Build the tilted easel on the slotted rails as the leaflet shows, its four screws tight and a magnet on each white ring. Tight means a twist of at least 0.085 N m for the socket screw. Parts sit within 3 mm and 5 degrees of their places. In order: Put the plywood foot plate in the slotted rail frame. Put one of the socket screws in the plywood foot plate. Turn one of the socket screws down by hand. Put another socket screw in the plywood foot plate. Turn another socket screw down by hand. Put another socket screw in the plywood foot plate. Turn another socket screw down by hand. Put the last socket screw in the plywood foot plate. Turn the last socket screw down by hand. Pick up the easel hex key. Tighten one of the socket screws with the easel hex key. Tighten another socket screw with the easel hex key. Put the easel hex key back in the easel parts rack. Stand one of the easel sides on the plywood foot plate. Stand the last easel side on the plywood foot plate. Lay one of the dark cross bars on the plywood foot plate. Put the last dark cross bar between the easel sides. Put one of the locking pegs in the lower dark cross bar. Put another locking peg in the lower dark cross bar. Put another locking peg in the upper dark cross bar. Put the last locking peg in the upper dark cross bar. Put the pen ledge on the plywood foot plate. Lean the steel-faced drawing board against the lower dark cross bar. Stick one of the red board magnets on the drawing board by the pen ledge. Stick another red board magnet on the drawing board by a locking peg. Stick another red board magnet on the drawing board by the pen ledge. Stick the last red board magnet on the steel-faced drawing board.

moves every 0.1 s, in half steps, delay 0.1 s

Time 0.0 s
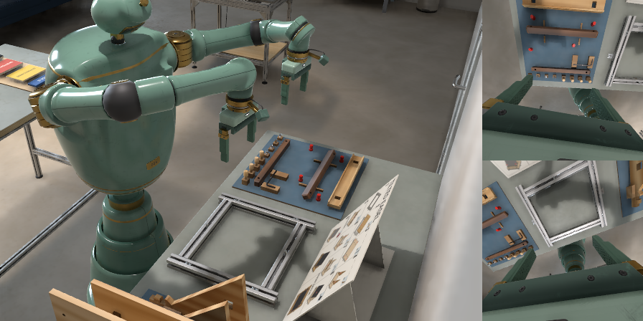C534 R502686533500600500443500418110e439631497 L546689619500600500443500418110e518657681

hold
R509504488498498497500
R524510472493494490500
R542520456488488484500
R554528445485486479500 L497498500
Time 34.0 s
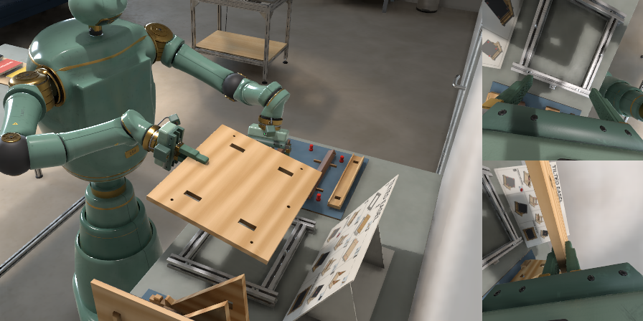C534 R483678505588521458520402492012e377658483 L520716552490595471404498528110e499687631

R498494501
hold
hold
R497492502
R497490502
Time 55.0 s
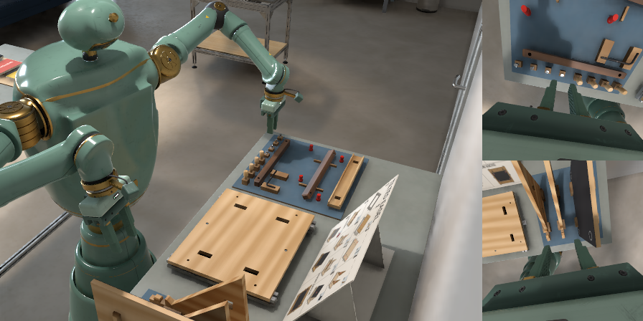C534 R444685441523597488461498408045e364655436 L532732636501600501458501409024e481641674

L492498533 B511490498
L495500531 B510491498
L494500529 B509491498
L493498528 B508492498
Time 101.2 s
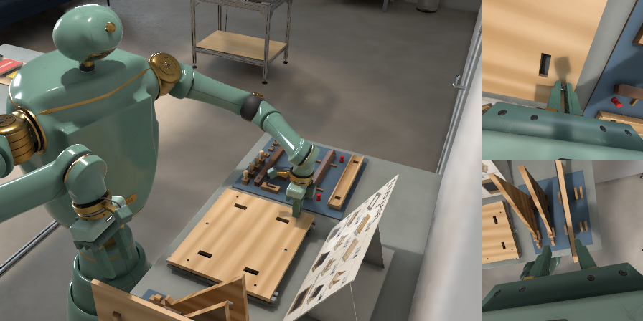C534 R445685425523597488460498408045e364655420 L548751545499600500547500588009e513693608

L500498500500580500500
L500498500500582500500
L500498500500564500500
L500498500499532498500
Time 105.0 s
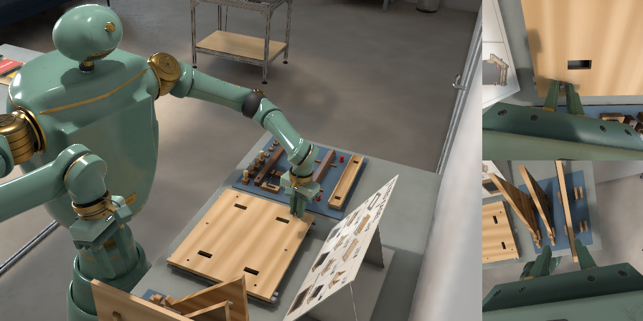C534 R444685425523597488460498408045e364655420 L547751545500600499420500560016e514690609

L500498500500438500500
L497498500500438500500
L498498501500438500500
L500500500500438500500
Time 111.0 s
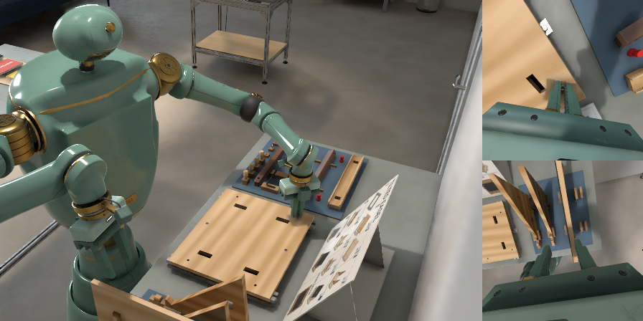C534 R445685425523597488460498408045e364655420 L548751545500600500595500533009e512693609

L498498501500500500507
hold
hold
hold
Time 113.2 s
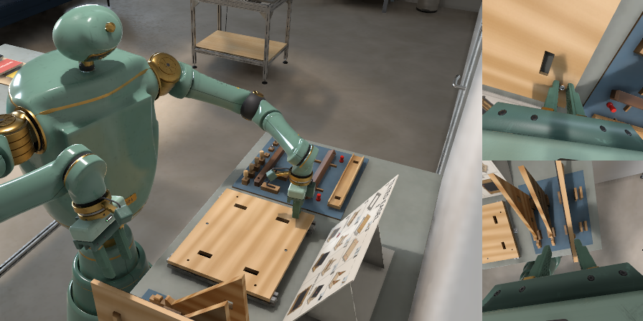C534 R444685425523597488460498408045e364655420 L548751545500600500524500597016e513692609

L500498500500438500500
L500500500500438500500
L500500500500438500500
L500498500500436500500
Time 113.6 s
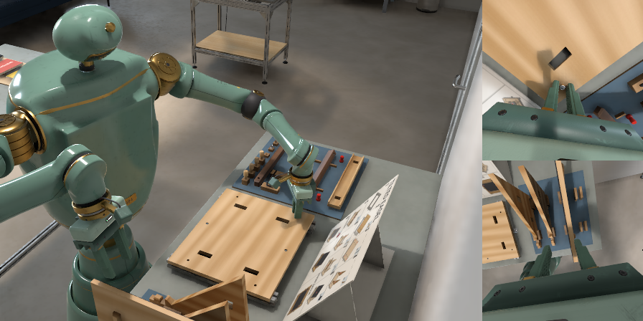C534 R444685425523597488460498408045e364655420 L548751545500600500478500597016e513691609

L497498500498438501500
L497498500498438501500
L500500500500438500500
L500500500501438502500
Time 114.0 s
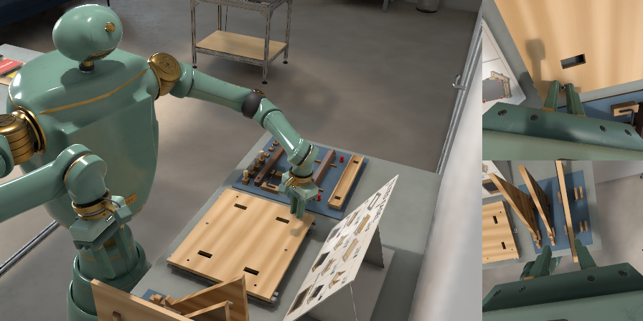C534 R444685425523597488460498408045e364655420 L547751545500600499436500577016e514690609

L498500501501438502500
L498498501500436500500
L500498500500438500500
L500498500500438500500
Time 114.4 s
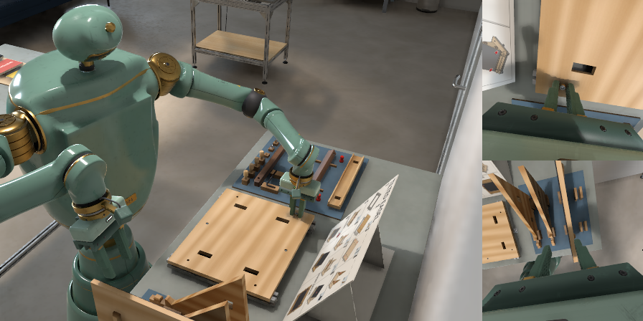C534 R444685425523597488460498408045e364655420 L547751545500600499408500540016e514689609

L499498498500438500500
L500498500500438500500
L498500501500438500500
L498500501500436500500
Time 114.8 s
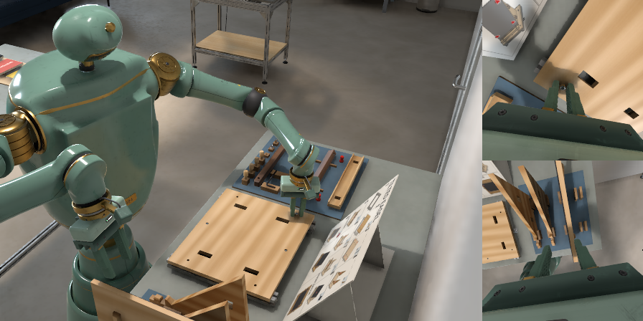C534 R444685425523597488460498408045e364655420 L547751545500600499400500495016e514689609

L498500501500450500500
L500498500498476501500
hold
hold
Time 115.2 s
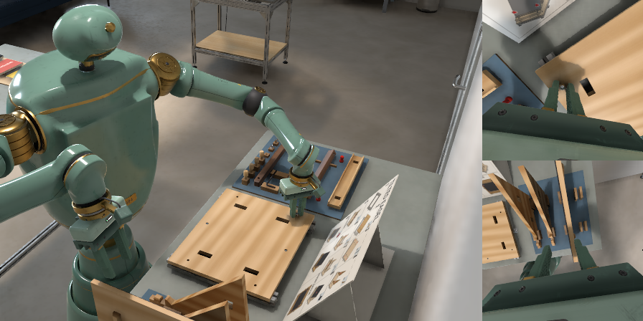C534 R444685425523597488460498408045e364655420 L547751545500600499406499467016e515688609

L500500503
hold
hold
hold
L500498500500500500496
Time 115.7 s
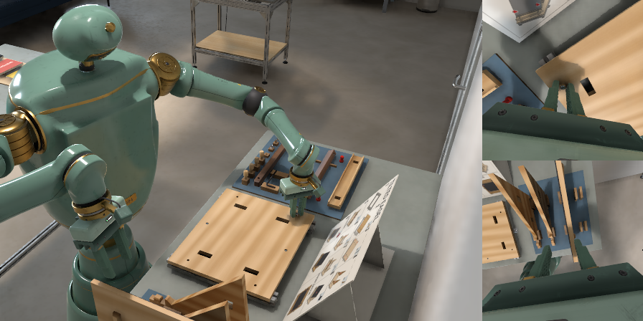C534 R444685425523597488460498408045e364655420 L547751545500600499406499467016e515688609

hold
L498500501500500500497
L498500501
L498500501502500499497
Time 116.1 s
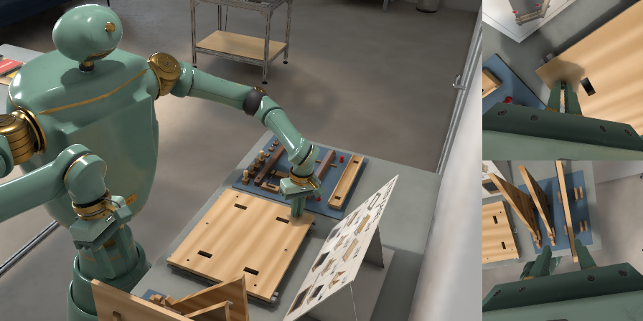C534 R444685425523597488460498408045e364655420 L547751545500600499406499467009e515688609

hold
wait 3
L500500500
hold
hold
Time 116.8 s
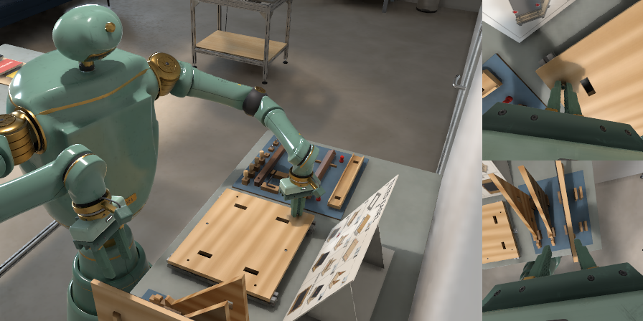C534 R444685425523597488460498408045e364655420 L547751545500600499406500467008e515688609

hold
hold
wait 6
L500498500500518500500
L500498500500550500500
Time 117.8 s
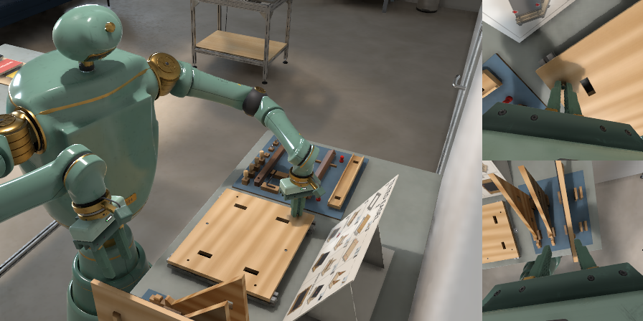C534 R444685425523597488460498408045e364655420 L547751545500600499405500468008e515688609

L500498500500574500500
L500498500500580500500
L500498500500582500500
L498498501500580500500
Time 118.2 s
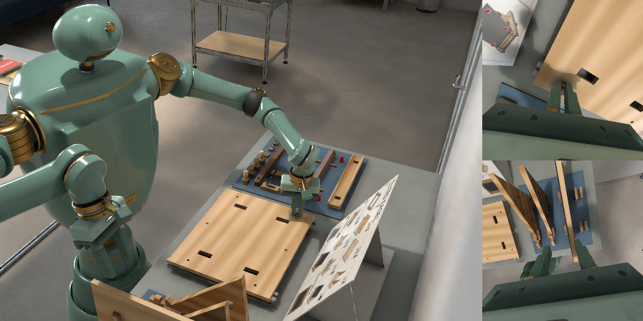C534 R444685425523597488460498408045e364655420 L547751545499600500402500520008e514689609

L498498501499580498500
L498498501499582498500
L498498501500580500500
L498498501500580500500
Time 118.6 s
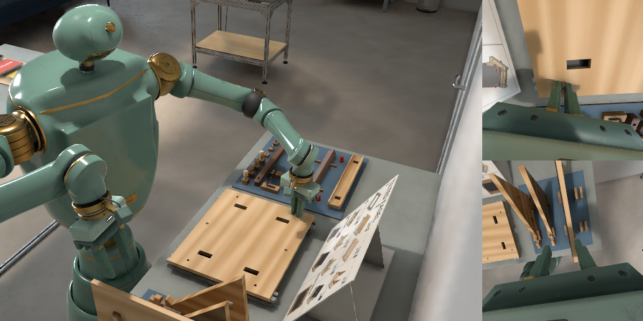C534 R445685425523597488460498408045e364655420 L548751545500600499431500572008e514690609

L498498501500580500500
L500498500500582500500
L498498501500582500500
L498498501500580500500
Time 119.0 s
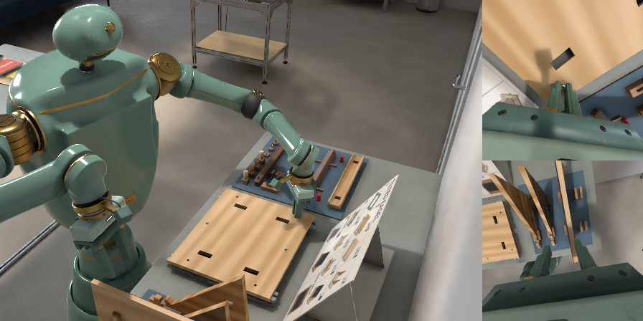C534 R444685425523597488460498408045e364655420 L548751545499600500476500597008e514691609

L500498500500580500500
L500498500499580498500
L500498500499580498500
L500498500500582500500
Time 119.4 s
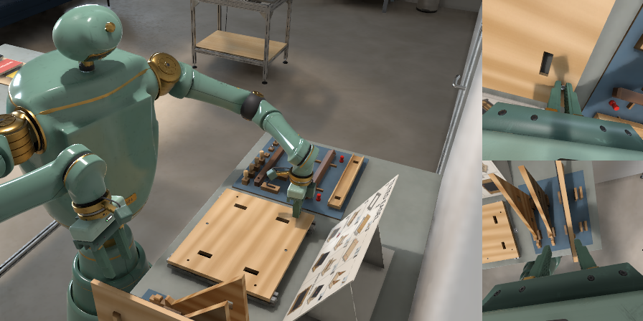C534 R444685425523597488460498408045e364655420 L548751545500600500541500591008e513692608

L500498500500582500500
L500498500499580498500
L500498500499580498500
L500498500500562500500
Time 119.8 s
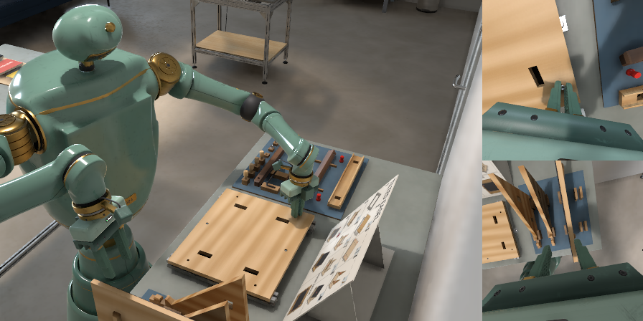C534 R444685425523597488460498408045e364655420 L548751545500600500586500552008e513693608

L500498500500530500500
hold
hold
L500500500500500500507
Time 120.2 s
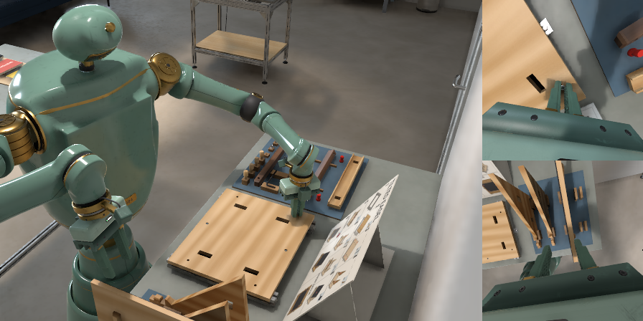C534 R444685425523597488460498408045e364655420 L548751545500600500595500533008e512693608

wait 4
L498498501
hold
hold
hold
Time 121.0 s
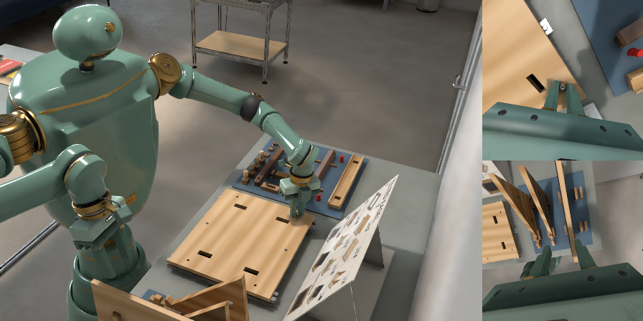C534 R444685425523597488460498408045e364655420 L548751545500600500595500532015e512693608

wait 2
L498500501500486500500
L498500501500462500500
L500500500500444500500
L500498500500438500500
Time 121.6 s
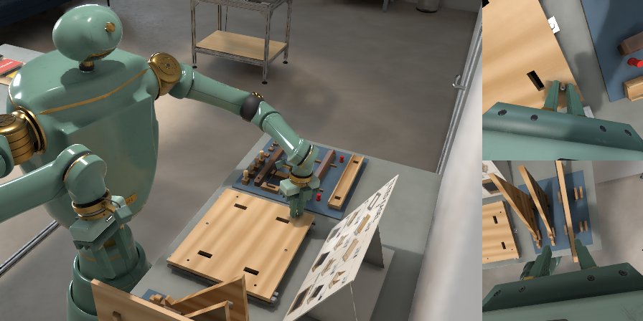C534 R444685425523597488460498408045e364655420 L548751545500600500587500549015e513693608

L498498501500436500500
L498498501500436500500
L498498501500438500500
L500500500500438500500
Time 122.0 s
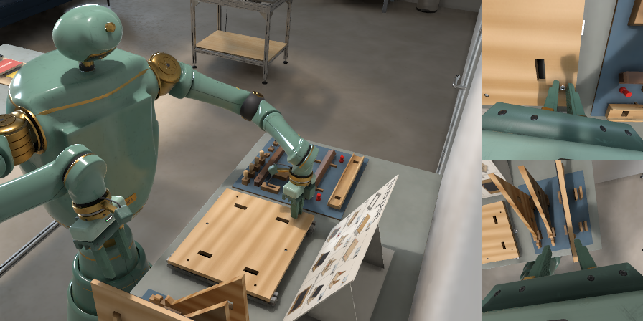C534 R444685425523597488460498408045e364655420 L548751545500600500556500583015e513692609

L500500500500438500500
L500498500500438500500
L501498502500438500500
L500500500500436500500
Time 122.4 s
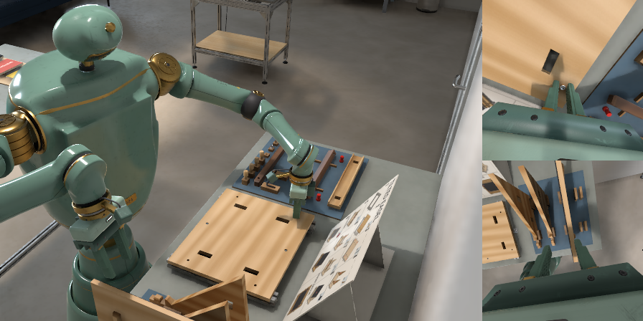C534 R444685425523597488460498408045e364655420 L548751545500600499513501599015e513691609

L498500501500436500500
L498498501500438500500
L498498501500438500500
L500498500500438500500
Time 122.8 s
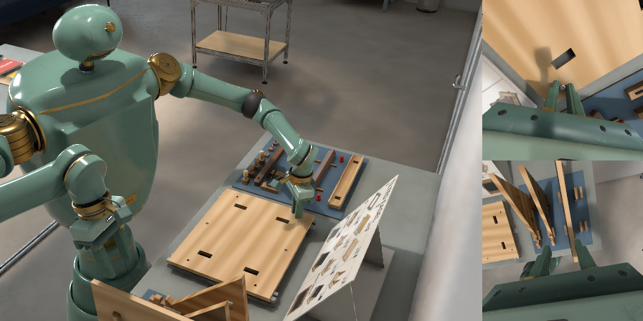C534 R444685425523597488460498408045e364655420 L548751545500600499467501594015e514691609

L500500500498438501500
L500500500498436501500
L500500500500438500500
L500498500501438502500
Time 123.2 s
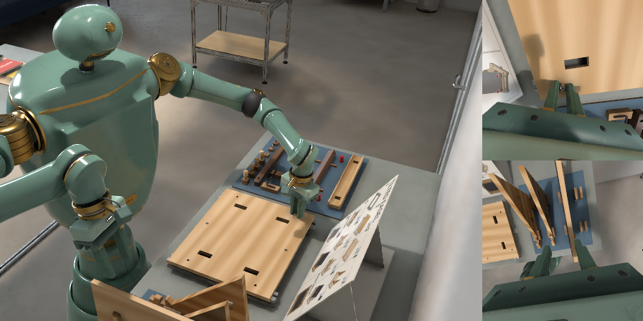C534 R444685425523597488460498408045e364655420 L548751545500600499428501569015e514690609

L498498501501438502500
L498498501500438500500
L500498500500438500500
L500498500500436500500
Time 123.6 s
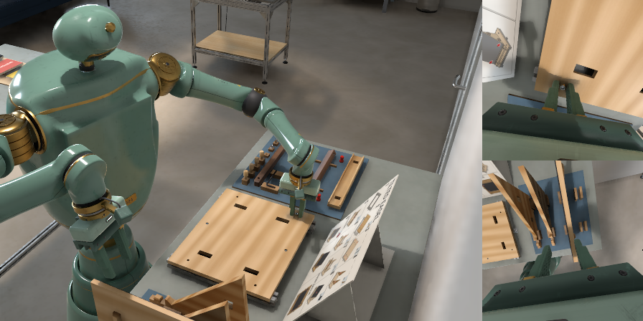C534 R444685425523597488460498408045e364655420 L547751545500600499405500530015e514689609

L500500500500436500500
L498500501500438500500
L498500501500438500500
L498498501500452500500
